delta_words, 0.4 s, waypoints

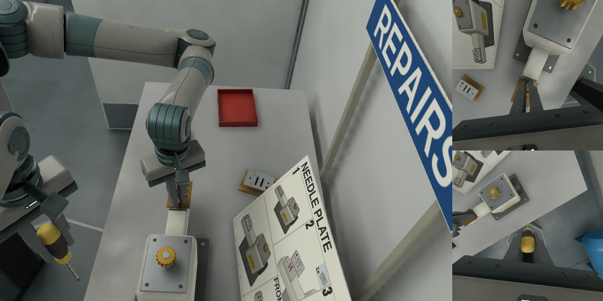R -260 578 285, 0 100 0, -65 0 -76, 29. L -83 747 493, 1 100 0, -88 1 -47, 8. Base. Camera 870, 3 75 66, 100 -4 0

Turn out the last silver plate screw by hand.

R away 1 tipaway 0 close 29 L up 2 cw 1 open 7 B500500500
